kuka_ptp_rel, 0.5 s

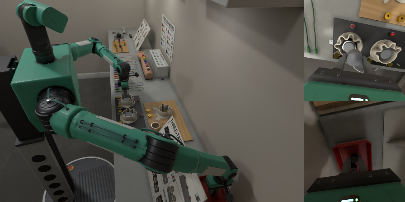R joints 94 45 -140 58 -57 53 -81, 667 -539 15, 0 0 -100, -99 15 0, 22. L joints 67 58 -86 128 71 -86 61, 429 237 102, 0 0 -100, -15 -99 0, 49. Torso joints 686. Base. Camera 215 -825 900, 29 73 -62, 94 -34 3

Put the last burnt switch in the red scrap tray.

R: PTP_REL {A1 0.19, A2 1.44, A3 2.94, A4 1.12, A5 -3.26, A6 1.78, A7 1.42}
R: GRIP(38.3)
L: PTP_REL {A1 -0.30, A2 -0.04, A3 -0.20, A4 -0.12, A5 -0.42, A6 0.28, A7 0.00}
L: GRIP(39.1)
SET_torso({t1 3.3})
